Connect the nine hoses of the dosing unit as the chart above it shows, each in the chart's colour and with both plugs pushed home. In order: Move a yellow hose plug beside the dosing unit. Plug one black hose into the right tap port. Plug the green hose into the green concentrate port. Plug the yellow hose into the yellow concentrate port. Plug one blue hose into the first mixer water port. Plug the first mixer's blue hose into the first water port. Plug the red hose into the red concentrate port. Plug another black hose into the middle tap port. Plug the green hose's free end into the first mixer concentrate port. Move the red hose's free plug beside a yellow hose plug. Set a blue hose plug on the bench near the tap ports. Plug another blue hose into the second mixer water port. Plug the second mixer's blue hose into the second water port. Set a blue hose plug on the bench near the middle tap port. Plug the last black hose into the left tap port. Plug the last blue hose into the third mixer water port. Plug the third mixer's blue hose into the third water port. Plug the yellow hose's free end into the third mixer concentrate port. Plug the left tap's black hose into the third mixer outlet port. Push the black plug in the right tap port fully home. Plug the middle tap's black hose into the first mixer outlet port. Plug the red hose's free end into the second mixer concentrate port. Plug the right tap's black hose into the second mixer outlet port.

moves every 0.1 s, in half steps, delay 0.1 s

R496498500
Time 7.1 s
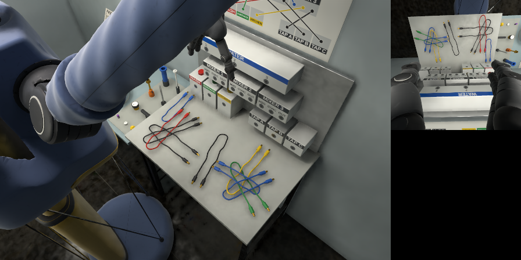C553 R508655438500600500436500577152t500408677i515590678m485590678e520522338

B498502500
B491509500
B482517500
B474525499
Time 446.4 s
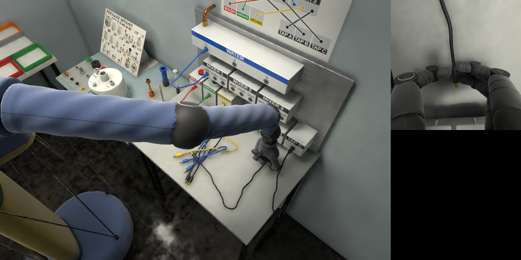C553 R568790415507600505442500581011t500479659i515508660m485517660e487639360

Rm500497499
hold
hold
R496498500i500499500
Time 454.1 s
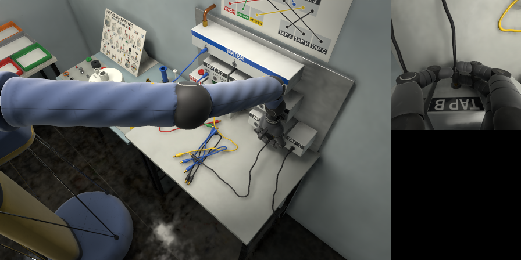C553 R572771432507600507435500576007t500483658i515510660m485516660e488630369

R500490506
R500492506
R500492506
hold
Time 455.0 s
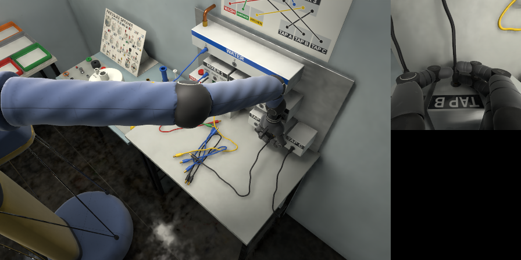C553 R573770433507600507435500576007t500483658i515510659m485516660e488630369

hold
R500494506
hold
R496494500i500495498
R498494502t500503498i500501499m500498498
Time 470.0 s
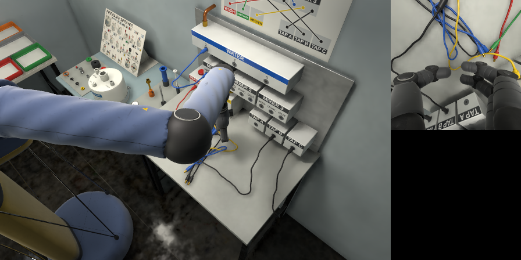C553 R517757438506600505491496600018t500479658i515520660m485520660e488622339

R454514523502530506500
R459516529502530504500
R461522531504530504500e500522522
R465524531504530506500
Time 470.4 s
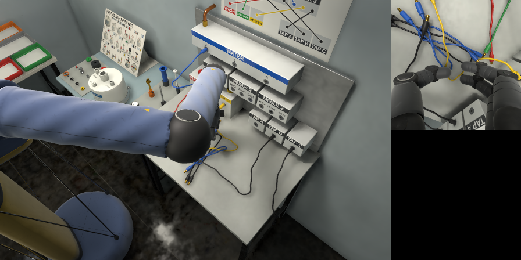C553 R508761443504600505514494599018t500479658i515520660m485520660e488627342

R467524531504530506500
R465524533506530504500
R467524537506528504500
R469524541506528504500
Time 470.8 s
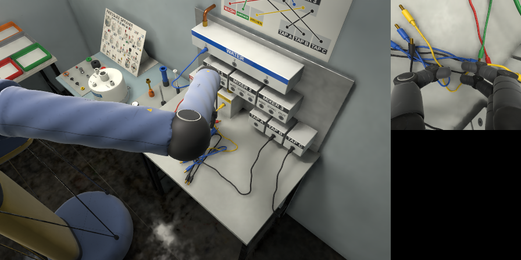C553 R501767450502600508536492593018t500479658i515520660m485520660e487632346

R469526555506528504500
R467528567506526504500e499534550
R473524567504516504500
R481516558502508502500
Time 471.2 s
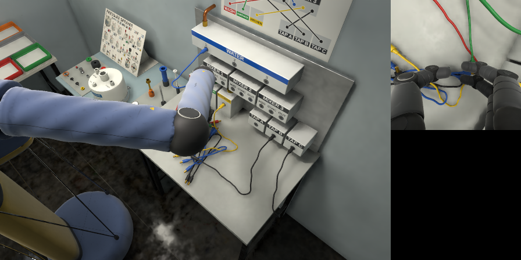C553 R495774462500599511554490584018t500479658i515520660m485520660e487639354

R487506544502504502500
R491506530
R492500514502502500500
R496498504
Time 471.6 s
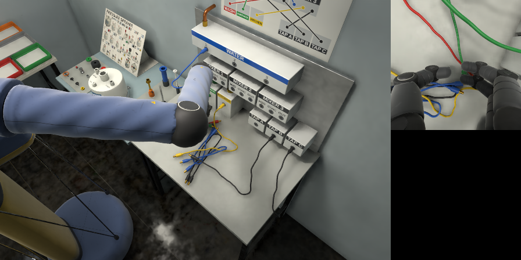C553 R493776471499599512556491582018t500479658i515520660m485520660e486642363

hold
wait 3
R498496500
R500496500
hold
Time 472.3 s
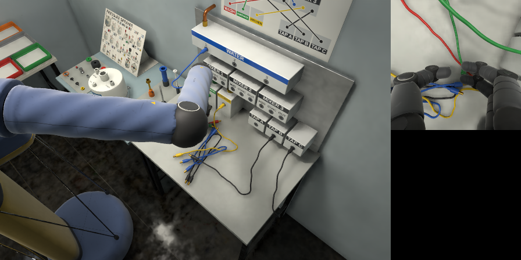C553 R493776471499599513556490582018t500479658i515520660m485520660e486643363

hold
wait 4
R494500504500498500500
R492502510
R488508516500496500500
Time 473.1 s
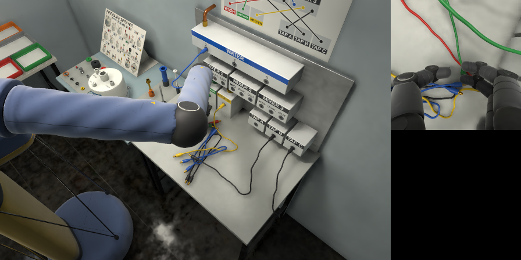C553 R493776472499599513556490582018t500479658i515520660m485520660e486643363

R484510520
R482512520500496500500
R486512520500496498500
R488516514500496498500e496508524
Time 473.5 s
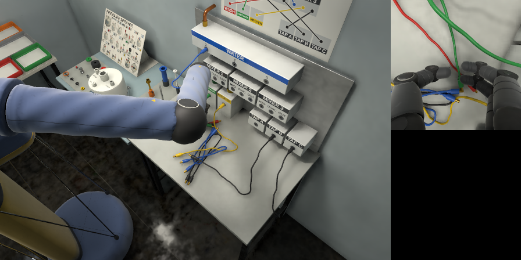C553 R491779476499599513554490584018t500479658i515520660m485520660e486645367

R490520510500496500500
R494518506
R496516502
hold
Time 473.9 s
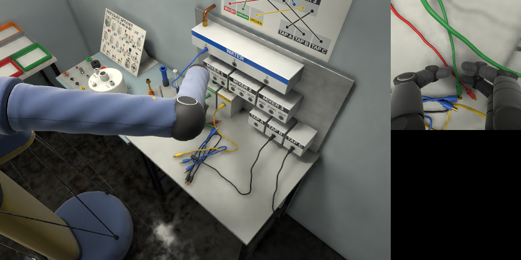C553 R489784478498599512552490585018t500479658i515520660m485520660e485647371

hold
hold
R494498500498500500500t500501500i500499500m500499500
R492502500494498502500t500504499i500497499m500497499
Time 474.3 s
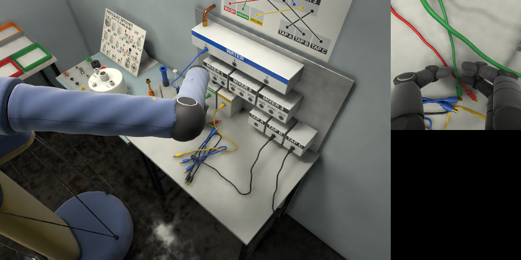C553 R489784478499599512552490585018t500479658i515520660m485520660e485648371

R490504502492496502500t500502500i500499500m500499500
R488504504492496502500t500504499i500497499m500497499
R488504504490496502500t500499500i500499500m500499500
R490504504490496502500t500499501
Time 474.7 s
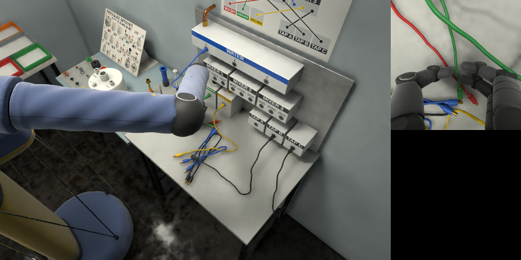C553 R488786478496600507550495586013t500482658i515518660m485517659e484648375

R490506504492496502500m500501501
R492508502
R494510502
R494510502
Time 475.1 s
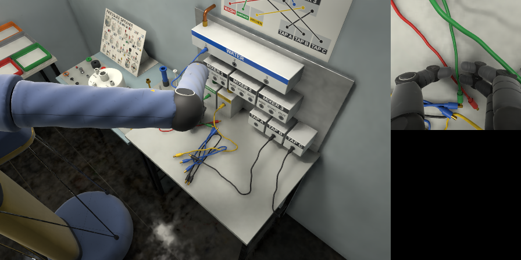C553 R487788478495600503549500587014t500481659i515518660m485517660e483649380

R494508500
R498496500
hold
R498496502
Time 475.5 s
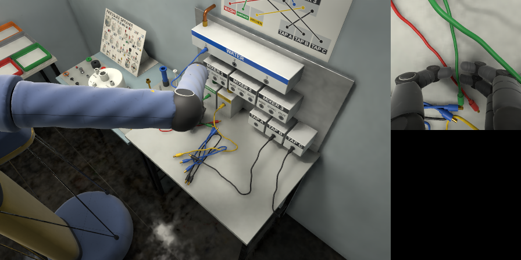C553 R486788478495600503548500588013t500481658i515517660m485518660e483650381

Ri500500501
hold
hold
R496498502t500502501i500498500m500498500
R492496504498498498500t500502499i500498499m500498499
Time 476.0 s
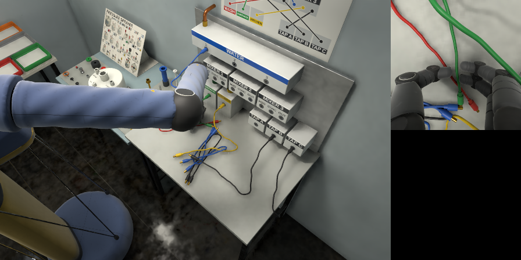C553 R486788478495600503548500588014t500481659i515517661m485518660e483650381

R490496506t500501500m500498500
R488496506498496498500t500501499i500498499m500498499
R488498504498496498500t500501500i500499500m500499500
R488500504
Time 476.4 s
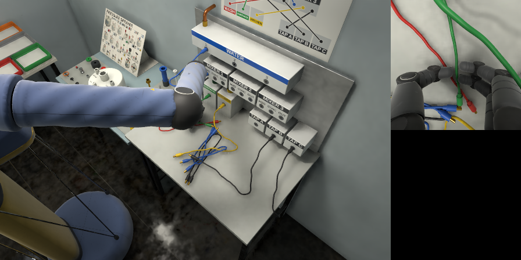C553 R485788480496600502547500588010t500483658i515515660m485515660e483649382

R490502502498498498500i500501500
R492502502
R494502502500498498500i500501500
R496504502t500499501
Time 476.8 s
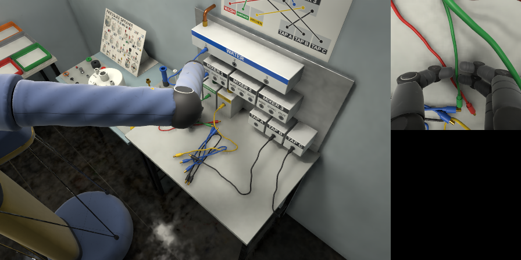C553 R484789480497600502546500589009t500484658i515515660m485515660e482650384

R498496500500500500500
hold
Ri500500501
Rt500499501
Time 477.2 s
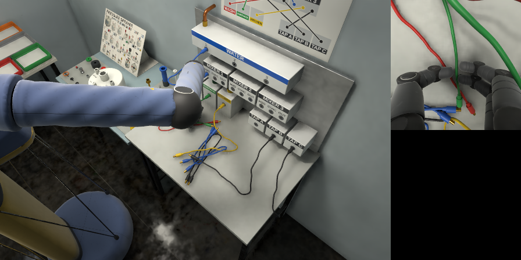C553 R484789480497600502546500589009t500484658i515516660m485515660e482650384

hold
hold
R496496502
R496496504t500499501
R500496506i500500499
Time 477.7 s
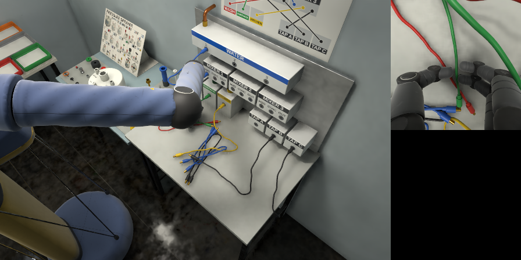C553 R484788480497600502546500589010t500483659i515515661m485515660e482650384

R502498508
R502498508
R500500506
R500502504
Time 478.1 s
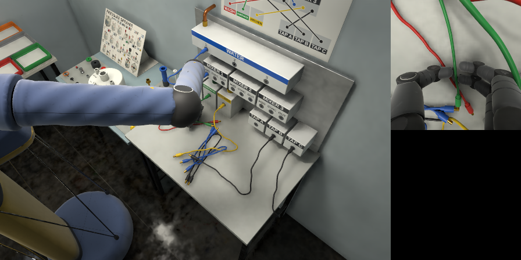C553 R484788481497600502545500589010t500482659i515515660m485515660e482650385

R498504504t500501500
R498506504
R498506502500500500500
R498506502t500501501i500501501
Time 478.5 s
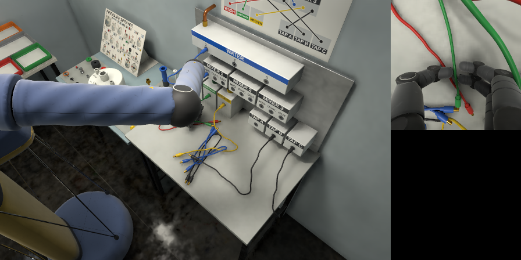C553 R484789482497600501545500589010t500482658i515515660m485515660e482650385

Rt500501501
hold
hold
R498502502t500494502i500508500m500506500
R498498500t500493502i500509500
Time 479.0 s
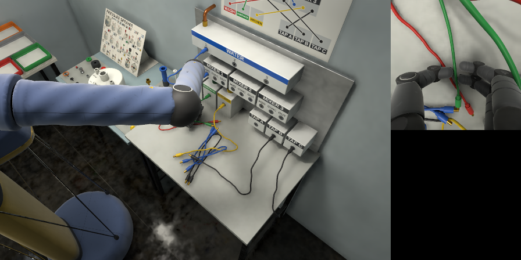C553 R484789481497600501545501589010t500483658i515515660m485515660e482650386

R496496498t500492502i500510500
R494496492t500493502
R492498488t500494502
R490498486
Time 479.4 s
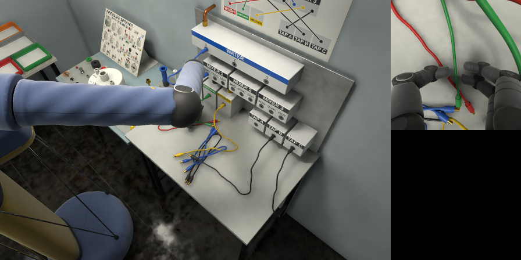C553 R484789481497600501545500589024t500477658i515525660m485521660e482650385

R490498484i500501499
R490498484i500499499
R490498486t500499501i500498499
R492500490i500498500
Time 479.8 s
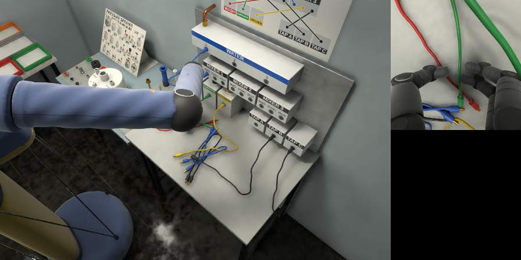C553 R482789478497600502546500589026t500475659i515525660m485521660e483650381

R494500492t500500501i500497500
hold
Ri500498500
Rt500499501i500498500
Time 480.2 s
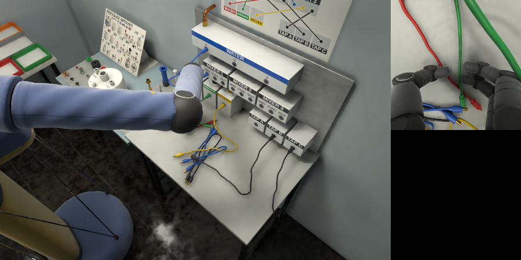C553 R481789476496600501545500589023t500476659i515522660m485521660e483650380

Ri500498501
R498496500t500499501
R496492500
R496490500t500500501
R498490500
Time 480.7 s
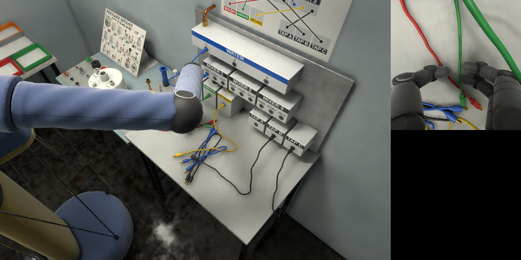C553 R481788476496600501545500589023t500476659i515521660m485521660e483650380

Rt500501499i500501500
hold
hold
hold
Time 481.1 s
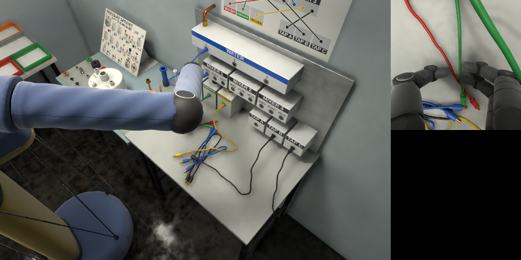C553 R481787476497600502545500589022t500477659i515521660m485521660e483650379

R498496504t500501499i500499499
R500496508t500504498i500497498m500497499
R502496512t500503500i500496500m500497500
R500496514t500502499i500498499m500498499
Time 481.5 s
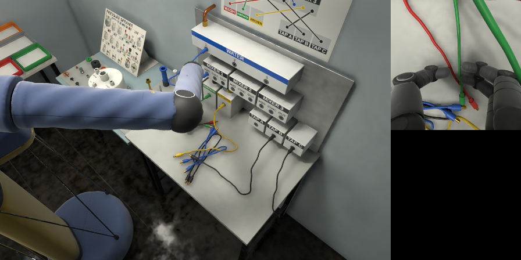C553 R482787477497600502545500589018t500479658i515519659m485520660e483650380

R500498514t500506498i500495498m500495498
R500500510t500499500i500499500m500499500
R498500504t500503499i500497499m500497499
Rt500499502i500502502m500500502
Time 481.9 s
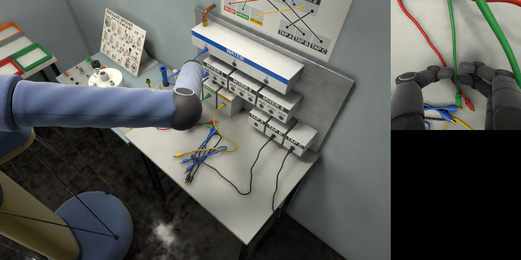C553 R482788480497600502545500589012t500482657i515515658m485517659e483650382

Rt500502500i500499500m500499500
Rt500499501i500502501m500501501
R498496500t500498501i500504501m500502501
R500492500500500496500m500502501
R502486498498500492500i500505502
R508482496498498488500i500504501
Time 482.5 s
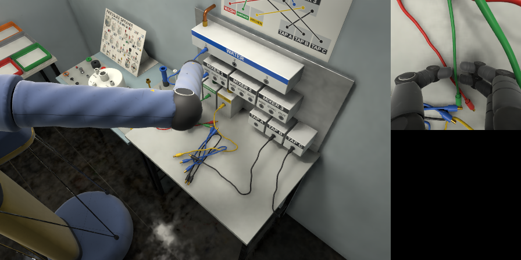C553 R482787479498600502545499589014t500481658i515517660m485518660e483650382

R516484494498496484500
R520490492498494484500
R522494492498492484500i500501500
R522494492498492484500
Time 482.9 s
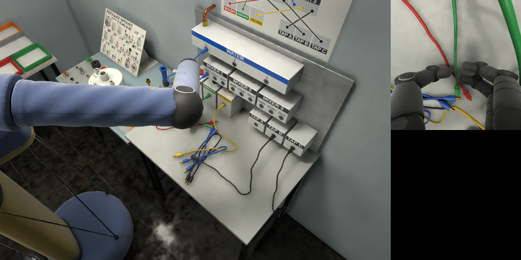C553 R486785478508600501542496591016t500480659i515520661m485518660e483648382

R522494494500492484500
R522496492500492484500i500499500e502492500
R524498490500492484500
R524498492500492484500
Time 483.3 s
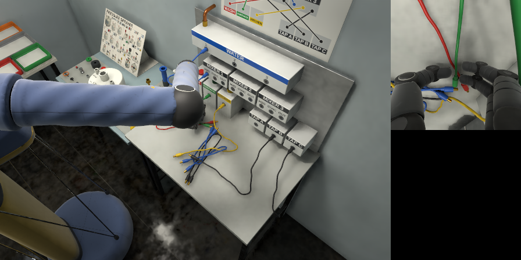C553 R492785476520598501535492593016t500480659i515520661m485518660e484646381

R522502492500494484500
R514506494500496486500
R508508496
R502504498500500496500i500499500
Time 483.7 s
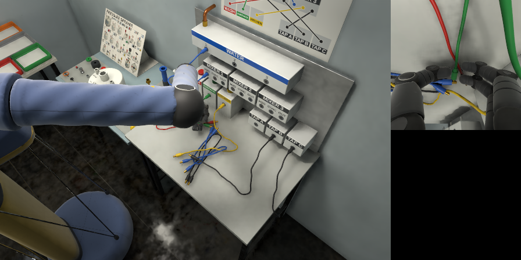C553 R497786475530595502530488595016t500480659i515519660m485518660e484645381

hold
hold
hold
R496502502
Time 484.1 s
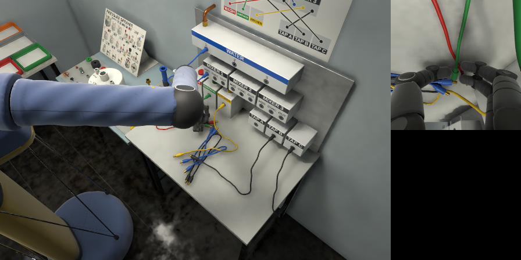C553 R498786474532595502530488595016t500480659i515518660m485518660e484646381

R496506504498502500500
R498508504
R500506502500502498500
R500506500
